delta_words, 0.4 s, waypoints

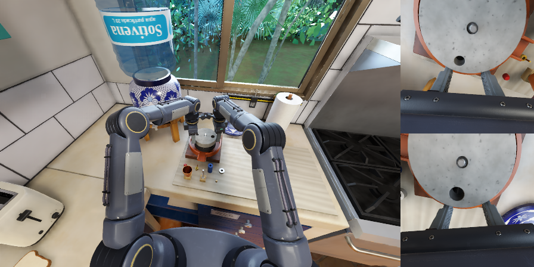R 98 586 565, -1 100 -1, -11 0 99, 51. L -41 584 550, 1 100 0, 11 0 -99, 50. Base. Camera 694, 0 71 71, 100 0 0

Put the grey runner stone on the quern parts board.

R left 17 up 8 near 2 tipleft 3 close 1 L right 15 up 8 tipaway 1 tipright 2 close 1 B500500500
